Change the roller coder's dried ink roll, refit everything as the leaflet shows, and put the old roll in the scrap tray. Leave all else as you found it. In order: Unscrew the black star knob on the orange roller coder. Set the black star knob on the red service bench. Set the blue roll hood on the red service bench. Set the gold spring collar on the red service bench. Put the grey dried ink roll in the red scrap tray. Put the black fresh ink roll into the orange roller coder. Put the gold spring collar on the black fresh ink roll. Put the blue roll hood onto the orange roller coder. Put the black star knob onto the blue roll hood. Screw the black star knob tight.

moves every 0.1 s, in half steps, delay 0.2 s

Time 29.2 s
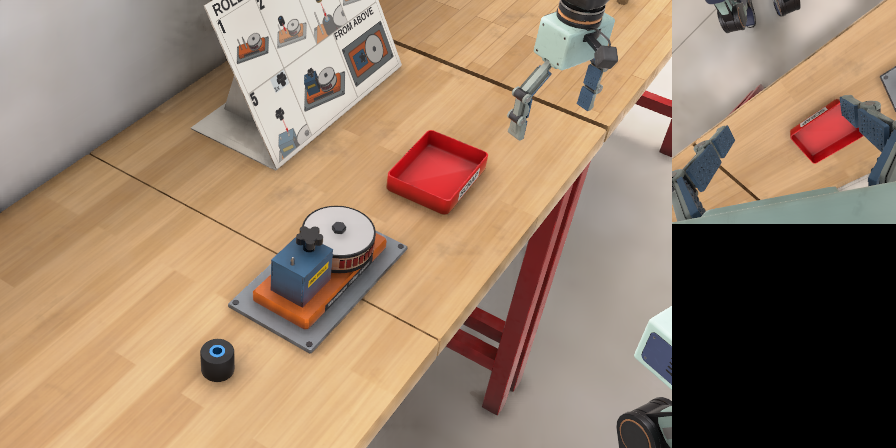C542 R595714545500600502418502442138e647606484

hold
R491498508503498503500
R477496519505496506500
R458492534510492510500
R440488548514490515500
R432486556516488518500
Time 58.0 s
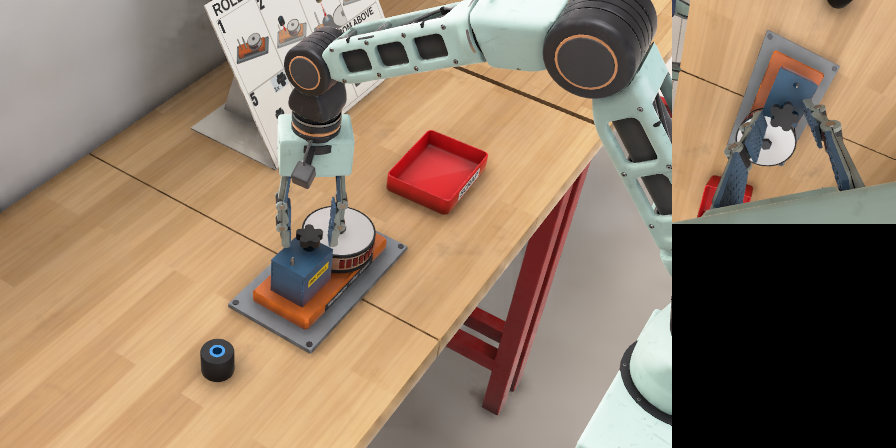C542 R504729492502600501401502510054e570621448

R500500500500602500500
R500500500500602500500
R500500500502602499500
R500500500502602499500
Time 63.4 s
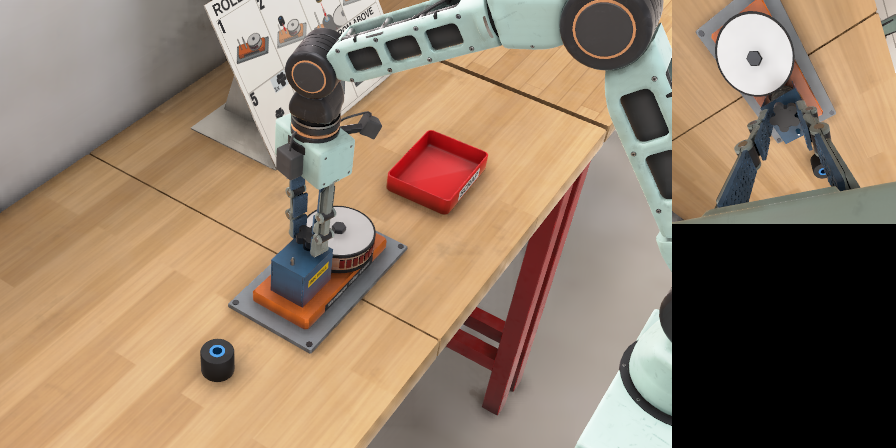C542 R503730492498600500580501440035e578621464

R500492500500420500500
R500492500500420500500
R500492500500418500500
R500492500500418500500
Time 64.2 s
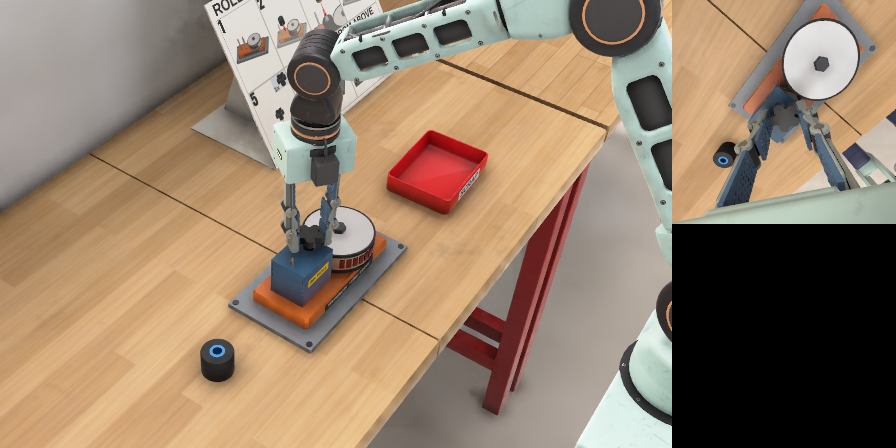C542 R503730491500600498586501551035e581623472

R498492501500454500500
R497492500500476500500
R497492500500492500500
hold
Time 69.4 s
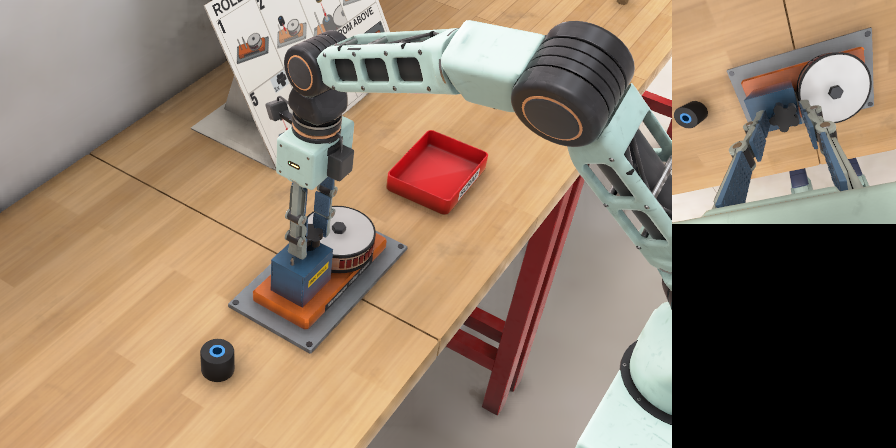C542 R503730491500600498556502583045e562625436

R500500500500500500460
hold
hold
hold
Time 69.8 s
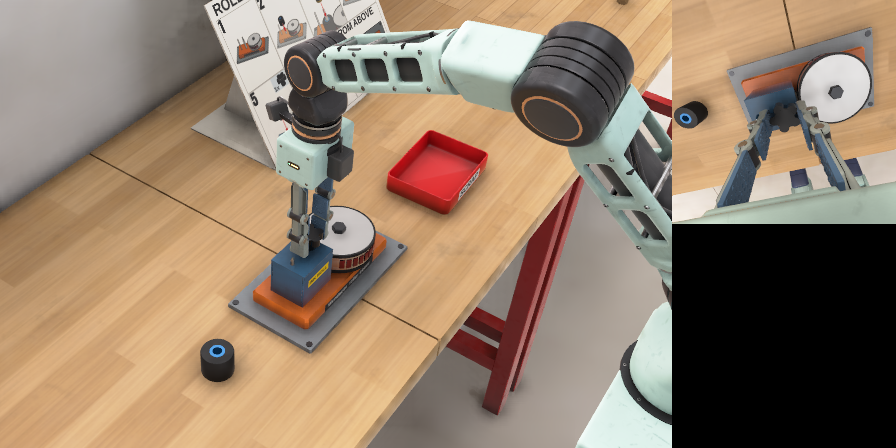C542 R503730491500600498556502583035e562625436

R500498500500482500500
R500498500500462500500
R500498500500442500500
R500498500500426500500
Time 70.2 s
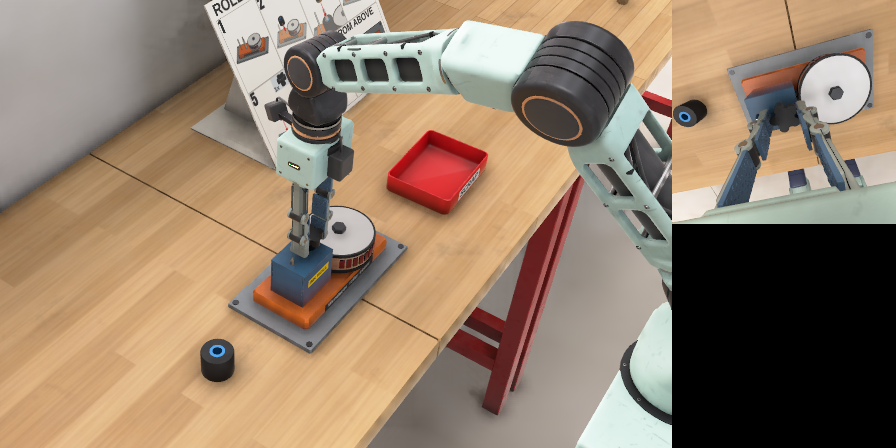C542 R503730491501600498548502588035e563625437

R500498500500418500500
R500498500500418500500
R500496500500418500500
R500496500500418500500
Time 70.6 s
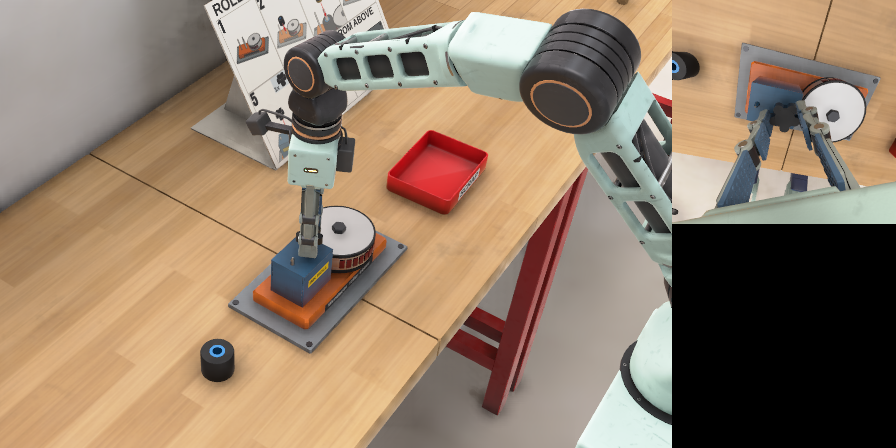C542 R504730491502600498495502600035e565623441

R500496500500418500500
R502496499500418500500
R502496499498418501500
R502496499498418501500
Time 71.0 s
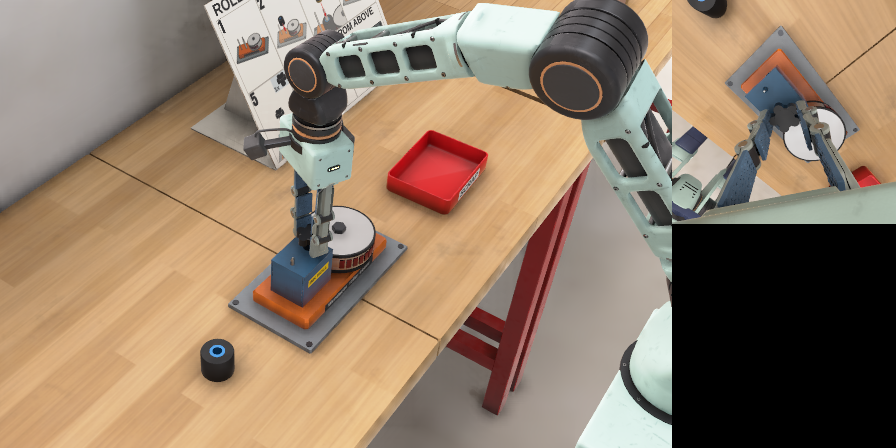C542 R504730492503600500437502578035e568621445

R502496499500416500500
R502496499500416500500
R502496499498418501500
R502496499497418500500
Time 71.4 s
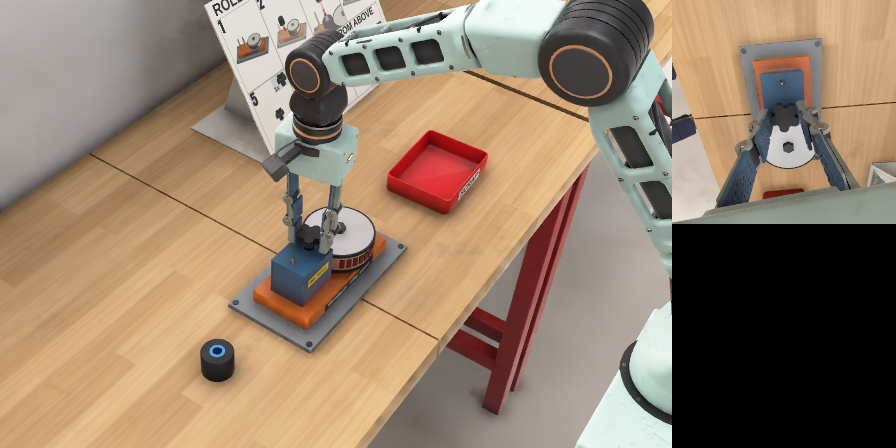C542 R504729492502600501402502517035e570620449

R502496499499418498500
R502494499500418500500
R502494499499418498500
R502494499499418498500
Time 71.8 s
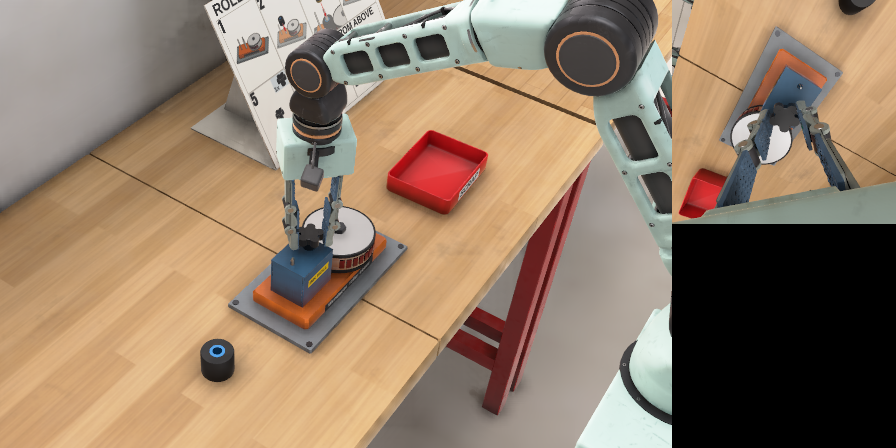C542 R504729493501600502407502464035e572620452

R502494499500418500500
R502494499499418498500
R502494499499418498500
R502494499500416500500
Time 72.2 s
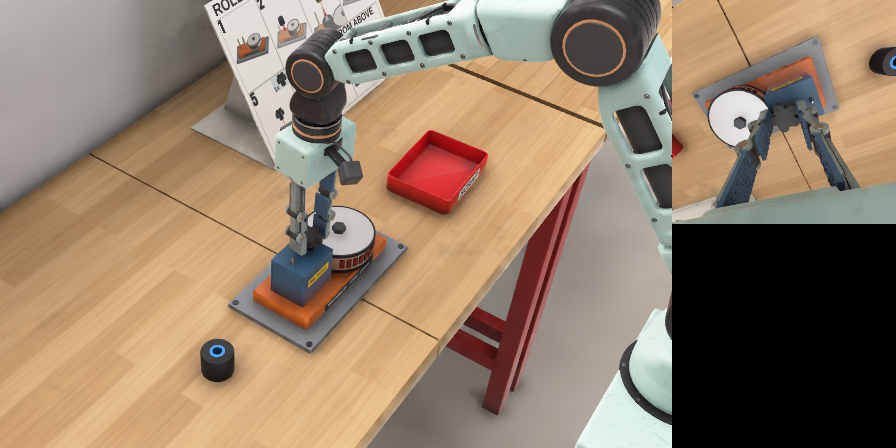C542 R504729493500600502452502412035e574620456

R502494499499418498500
R502494499499418498500
R502494499500418500500
R502494499500418500500
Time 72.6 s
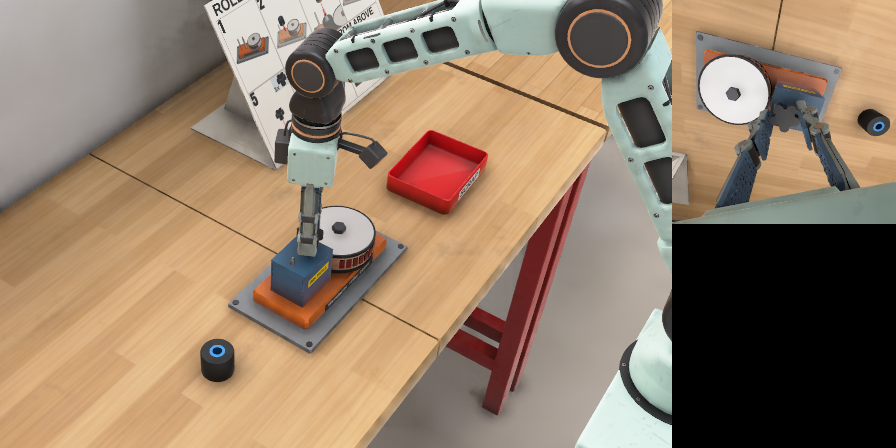C542 R503729493499600502505502400035e576620460

R502494499499418498500
R503494500499416498500
R503492500500418500500
R502492499500418500500
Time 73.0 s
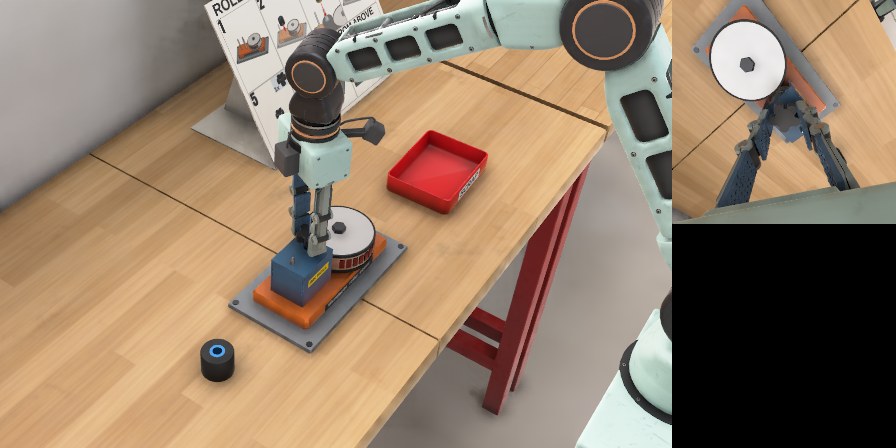C542 R503729492498600501563502423035e577621463

R500492500499418498500
R500492500499418498500
R500492500500418500500e506502511
R500492500500418500500
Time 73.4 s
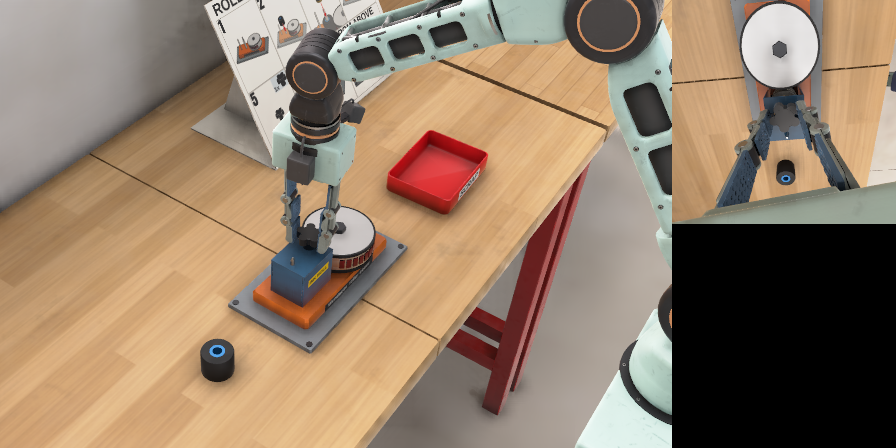C542 R503729492498600499597501475035e579621467

R500492500499418498500
R500492500499418498500
R500492500500418500500
R500492500500420500500
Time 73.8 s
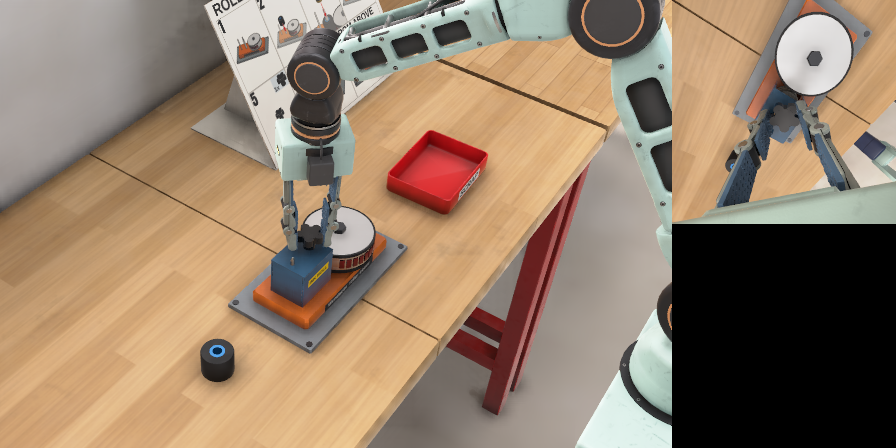C542 R503729491499600498593501536035e580622470

R500492500500436500500
R498492501500454500500
R498492501500476500500
R498492501500492500500
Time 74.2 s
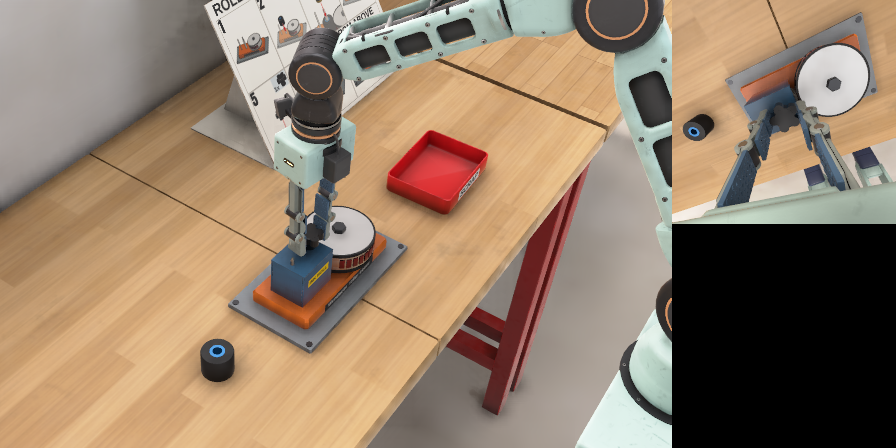C542 R503729491500600498562501579035e582623474

hold
hold
R498492501500502500514
R498492501500502500510
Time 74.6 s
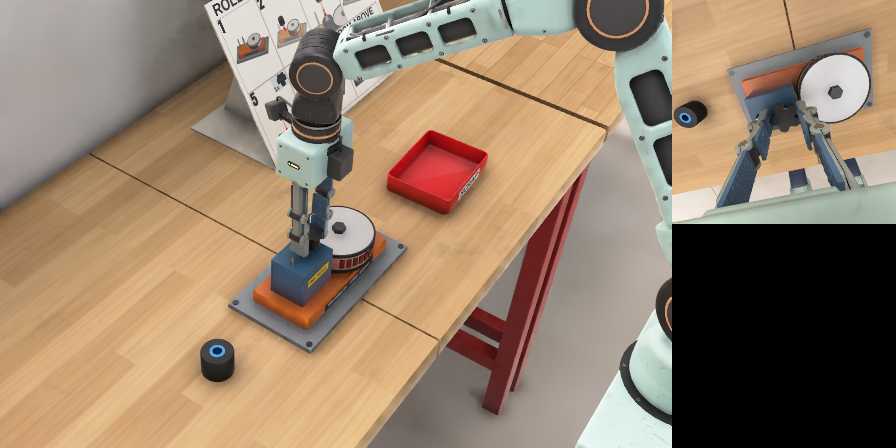C542 R503729491501600498556501583035e582623474

R500494500
hold
R502502499500500500508
R503502500
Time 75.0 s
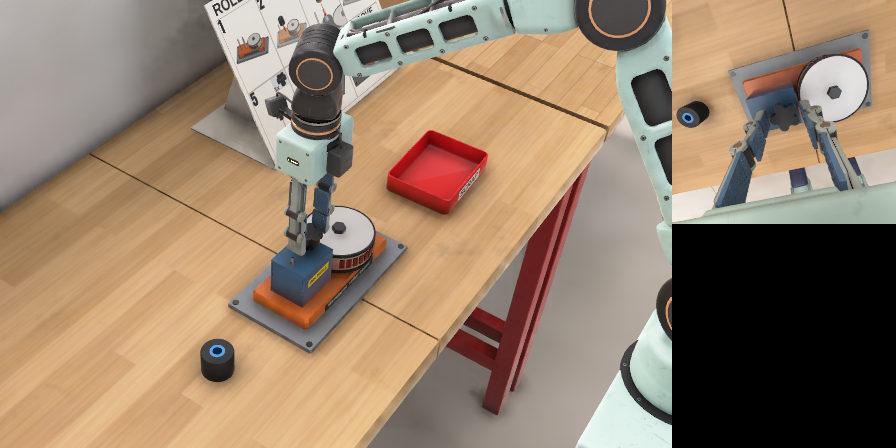C542 R503728491500600498556501583046e582623474

R501502502500504500500
R501502502499522498500
R500500500499546498500
R499500498500572500500
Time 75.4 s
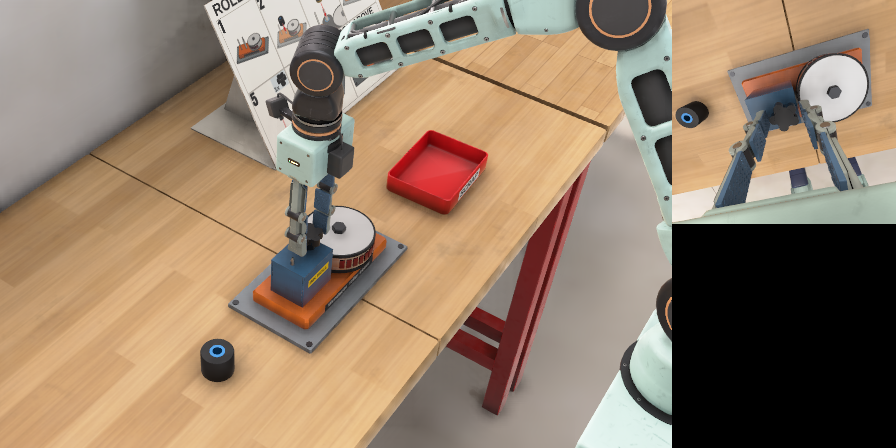C542 R503728492500600498559501581050e582623474

R500500500501592502500
R502500499500602500500
R502500499500604500500
R500498500502602499500
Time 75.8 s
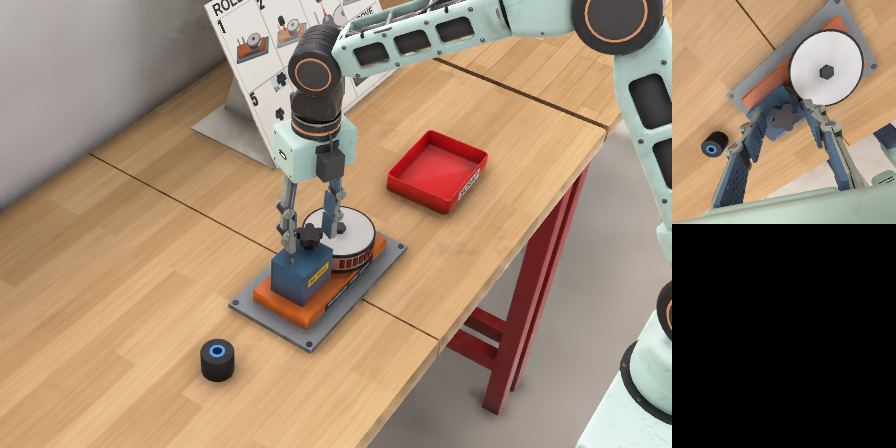C542 R503728492499600498594502535053e580622469

R500498500502602499500
R499500498500602500500
R500500500500602500500
R500500500500602500500
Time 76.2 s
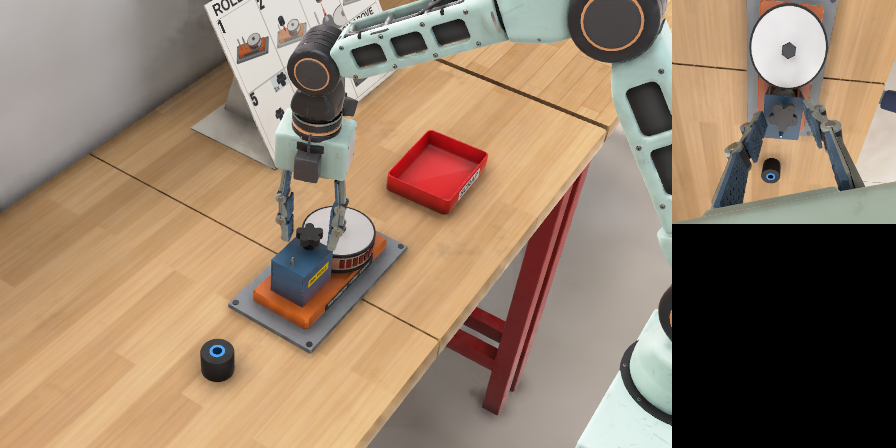C542 R503728492498600500591501458053e578621464

R500500500500602500500
R500500500500602500500
R500500500500602500500
R500500500500604500500
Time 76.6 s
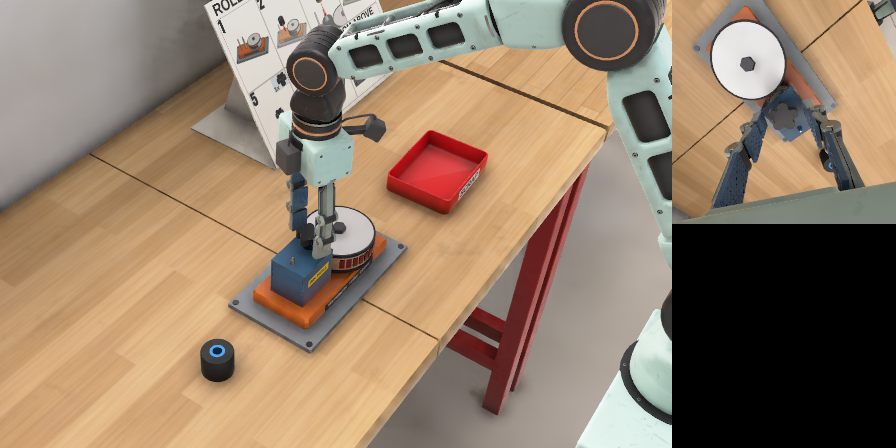C542 R503728492498600501535501406053e576620460

R500500500502602499500
R500500500502602499500
R500500500500602500500
R500500500500602500500
